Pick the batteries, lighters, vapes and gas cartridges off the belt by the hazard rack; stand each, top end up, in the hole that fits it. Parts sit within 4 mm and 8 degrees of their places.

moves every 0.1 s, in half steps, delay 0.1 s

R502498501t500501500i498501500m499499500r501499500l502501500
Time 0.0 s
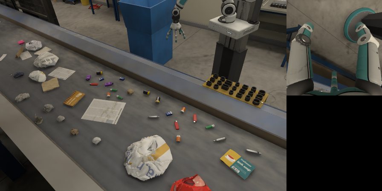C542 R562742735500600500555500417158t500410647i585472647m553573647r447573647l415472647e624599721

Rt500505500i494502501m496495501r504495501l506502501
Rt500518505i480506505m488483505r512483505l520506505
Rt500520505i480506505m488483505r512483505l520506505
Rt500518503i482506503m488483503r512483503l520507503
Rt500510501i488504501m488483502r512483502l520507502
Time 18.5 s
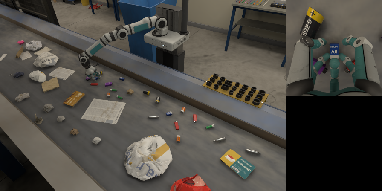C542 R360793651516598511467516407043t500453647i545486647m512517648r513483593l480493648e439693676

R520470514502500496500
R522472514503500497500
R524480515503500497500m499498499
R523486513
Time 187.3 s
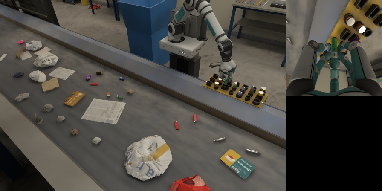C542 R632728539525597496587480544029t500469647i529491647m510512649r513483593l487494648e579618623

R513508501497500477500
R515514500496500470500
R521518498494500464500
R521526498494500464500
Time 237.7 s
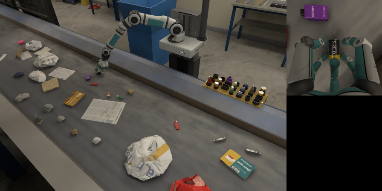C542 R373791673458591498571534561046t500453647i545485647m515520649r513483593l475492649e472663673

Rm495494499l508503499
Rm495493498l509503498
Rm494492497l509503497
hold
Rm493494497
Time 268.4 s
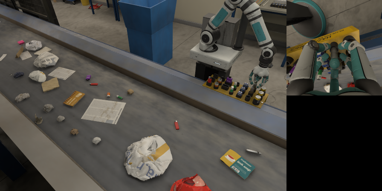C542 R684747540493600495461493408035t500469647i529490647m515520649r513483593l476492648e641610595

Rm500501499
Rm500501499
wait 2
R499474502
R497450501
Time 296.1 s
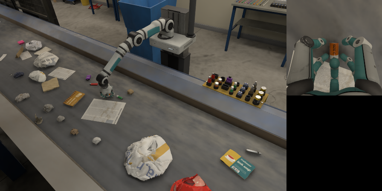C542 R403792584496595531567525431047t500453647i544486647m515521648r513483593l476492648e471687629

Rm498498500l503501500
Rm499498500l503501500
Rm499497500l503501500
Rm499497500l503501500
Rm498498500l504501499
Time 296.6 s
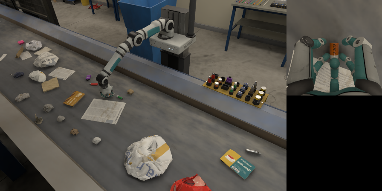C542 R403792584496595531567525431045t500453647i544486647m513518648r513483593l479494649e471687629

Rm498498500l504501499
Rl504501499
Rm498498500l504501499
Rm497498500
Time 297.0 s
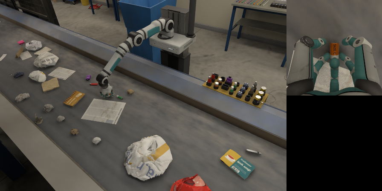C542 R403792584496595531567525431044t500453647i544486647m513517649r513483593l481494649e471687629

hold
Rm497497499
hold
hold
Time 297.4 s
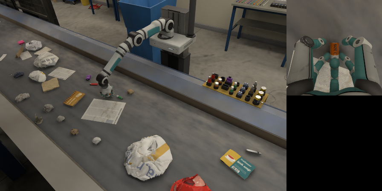C542 R403792584496595531567525431044t500453647i544486647m512517650r513483593l482494649e471687629

hold
hold
R500500504
R500502504
hold
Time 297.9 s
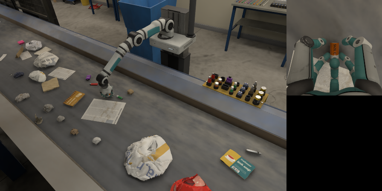C542 R403792584496595531567525431043t500453647i544486647m512517650r513483593l482494649e471687629

R501494507
R501482512503502499500
R498472519506502501500
R497470525508500501500
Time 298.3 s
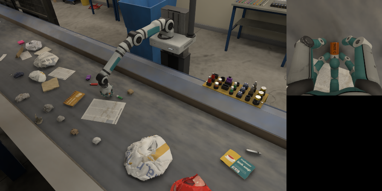C542 R403790586497595532567526430043t500453647i544486647m512517650r513483593l482493649e471686629

R498474530506500501500
R497482531506500501500
R498488530506500501500
R500490524504500500500
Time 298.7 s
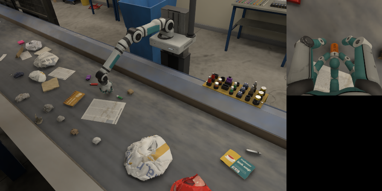C542 R402786592496593537567530432043t500453647i544486647m512517650r513483593l482493649e470680630

R500472515
R499450506502500501500
R499426502
R502418501
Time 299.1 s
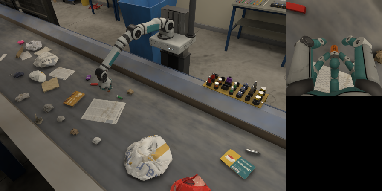C542 R402779594496592539567532433043t500453647i544486647m512517650r513483593l482493649e471674631

R501426503
R501444503
R501468503
hold
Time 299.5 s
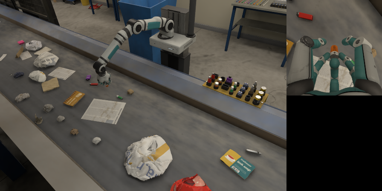C542 R402765594496592539567532432043t500453647i544486647m512517650r513483593l482493649e472664633

hold
hold
hold
R524490496498500499500
R551482490496502498500
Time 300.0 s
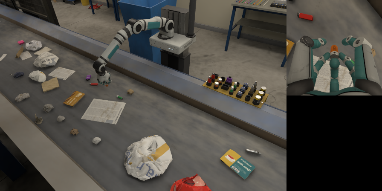C542 R402764594496592539567532433043t500453647i544486647m512517650r513483593l482493649e473663633

R578474483496504500500
R598472477494506499500
R615470473492508499500
R622470474492508499500
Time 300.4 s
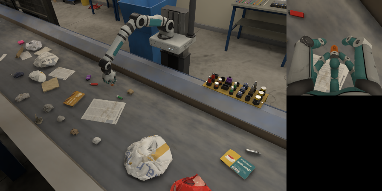C542 R414761591497593537565530430043t500453647i544486647m512517650r513483593l482493649e480651632

R625470476490508498500
R627470476490508498500
R626470478490506498500
R626470478490506498500
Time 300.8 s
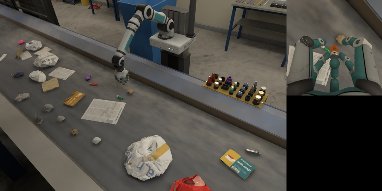C542 R444754584499596530561524424043t500453647i544486647m512517650r513483593l482493649e494635633

R627472481490508498500
R628472484490508498500
R627472485490508498500
R627472485492508499500
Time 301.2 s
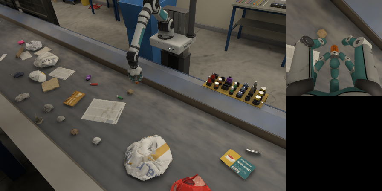C542 R472748579501597522557518420043t500453647i544486647m512517650r513483593l482493649e508624637

R627474487492508499500
R628474490489506500500
R629474493489506500500
R629472493490508498500
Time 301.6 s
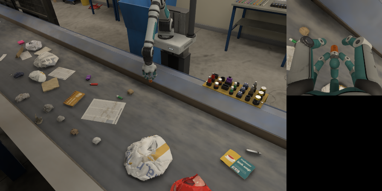C542 R500743576501599516552513416043t500453647i544486647m512517650r513483593l482493649e521616642

R629474493490508498500
R630474495491506500500
R631474498491506500500
R631474498490508498500
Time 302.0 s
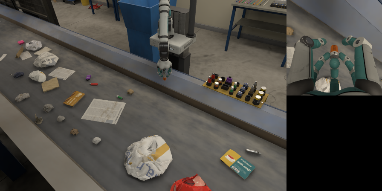C542 R525739574501600509548508413043t500453647i544486647m512517650r513483593l482493649e532611648

R630474500490508498500
R629476501491506500500
R630476504491506500500
R630476504489508500500
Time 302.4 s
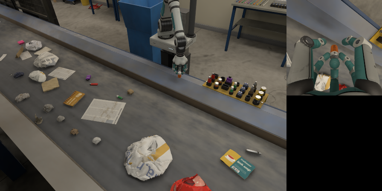C542 R553734573501600502544502410043t500453647i544486647m512517650r513483593l482493649e542609653

R629476506489508500500
R630476509491506500500
R630480509491506500500
R629484510489506500500
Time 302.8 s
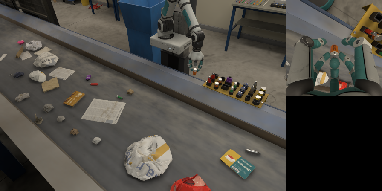C542 R585728574499600494538495408043t500453647i544486647m512517650r513483593l482493649e550609655

R630490513489508500500
R629498515490508502500
R622512516490506502500
R613524516491506500500
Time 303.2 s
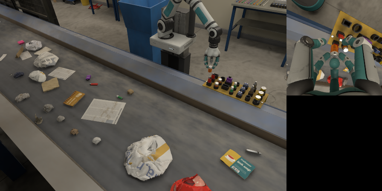C542 R613727576497599487533489406043t500453647i544486647m512517650r513483593l482493649e562613654

R599538514494506499500
R582546513496504500500
R551542508
R523532504
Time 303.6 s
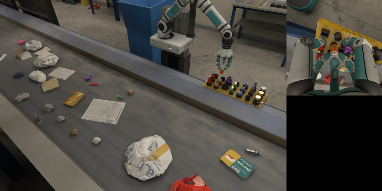C542 R636735578494598482529485406043t500453647i544486647m512517650r513483593l482493649e576621651

R502530501499500497500
R497532501
R496520500
R497506501
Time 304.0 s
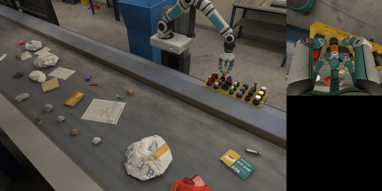C542 R639742579495598482529484406043t500453647i544486647m512517650r513483593l482493649e579625649

hold
hold
hold
hold
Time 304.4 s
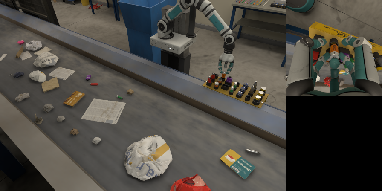C542 R639743579495598482529484406043t500453647i544486647m512517650r513483593l482493649e579625649

R494498499
hold
hold
hold
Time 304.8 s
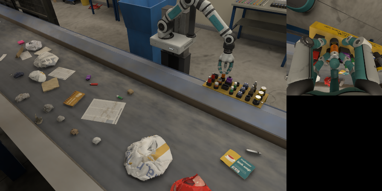C542 R638743578495598482529484406043t500453647i544486647m512517650r513483593l482493649e579625649

hold
hold
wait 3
R497506501
R497512501
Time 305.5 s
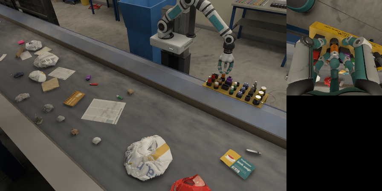C542 R638743578495598482529484406043t500453647i544486647m512517650r513483593l482493649e579625648

R497510501503502499500
R500504500
R499506502500500500500
R499510502
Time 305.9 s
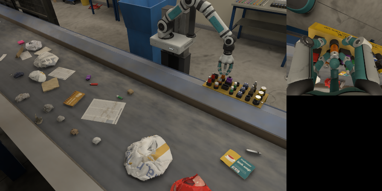C542 R639746578495598483528485405043t500453647i544486647m512517650r513483593l482493649e580626647

R497520501
R497526501
R497522501
R497510501
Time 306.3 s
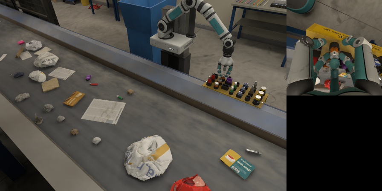C542 R638751578495598483528485405043t500453647i544486647m512517650r513483593l482493649e581628646

R497502501
hold
hold
Rt500516500i491503500m502503500l493498500
Rm503505501l494498500
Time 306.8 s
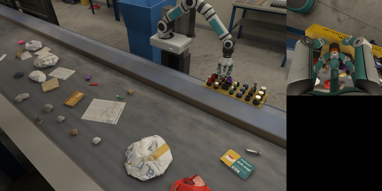C542 R638752578495598483528485405043t500453647i544486647m512517650r513483593l482493649e582629646

Ri491503500m504506501l494498500
Rt500505499i491503499m502502499l497499499
Rm501502499l499500499
Rt500501500m501501499l499501499
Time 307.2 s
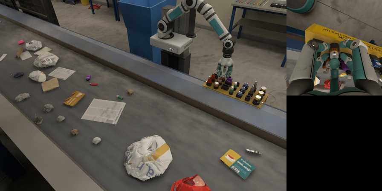C542 R638751578495598483528485405037t500469647i534489647m516521650r513483593l476491648e582629646

Rm500501498
Rm500500498l499500499
Rm500500498
Rm500500499
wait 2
R499474502
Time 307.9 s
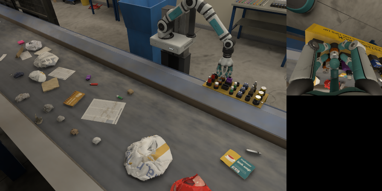C542 R638752578495598483528485405036t500470647i530490646m516522647r513483593l475492647e582629646

R497448501
R495432502
R488434501501502498500
R472448498503508499500
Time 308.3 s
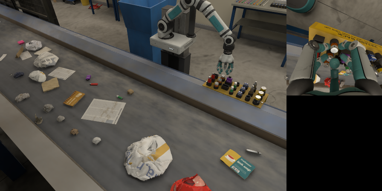C542 R638743578495598482529485405036t500470647i530490646m516521647r513483593l475492647e579625648

R449466492505514498500
R412478486511522496500
R380486483514530493500
R365496483515534491500
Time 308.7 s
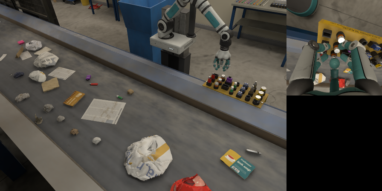C542 R630735577496599486521487403036t500470647i530490646m516522647r513483593l475492647e571619650

R362506484515534491500
R363512486515532491500
R364516489513532491500
R365522492512534488500
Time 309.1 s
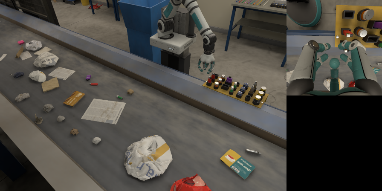C542 R598735574501600499493499400036t500470647i530490646m516522647r513483593l475492647e557614649

R365524492512534488500
R366526494512532488500
R367528497510532487500
R367528499508532486500
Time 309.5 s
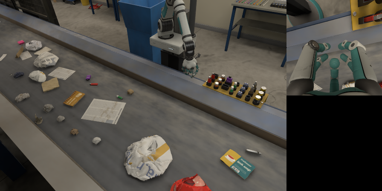C542 R569741572512599507469510406036t500470647i530490646m516522647r513483593l475492647e545614645

R366528501508530486500
R367528503508530488500
R367528503506532487500
R368530506505532485500
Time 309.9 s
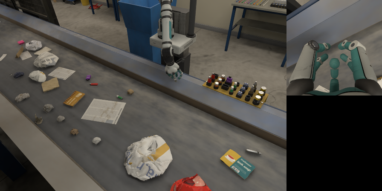C542 R540747571524597509449521416036t500470647i530490646m516522647r513483593l475492647e531616640

R366530509503532484500
R367528512502532486500
R367528512502532486500
R369530513502530486500
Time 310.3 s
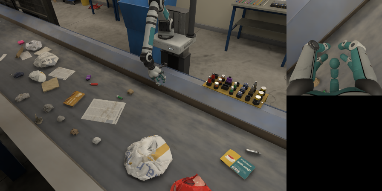C542 R511754573538592504434530431036t500470647i530490646m516522647r513483593l475492647e514622636

R368530515500530485500
R369530517499532484500
R368530519499532484500
R369530522496532485500
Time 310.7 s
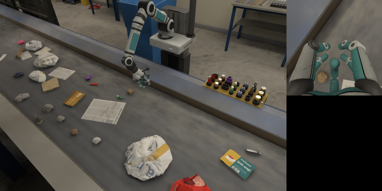C542 R483761575549587494424540449036t500470647i530490646m516522647r513483593l475492647e494633636

R369532522496532485500
R370532525496532485500
R371532527494532484500
R372532530491532485500
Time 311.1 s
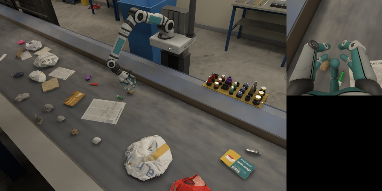C542 R454768579557580480419549467036t500470647i530490646m516522647r513483593l475492647e475647640

R375532529491532487500
R389528527492528490500
R409524522494524493500
R435518517496518494500
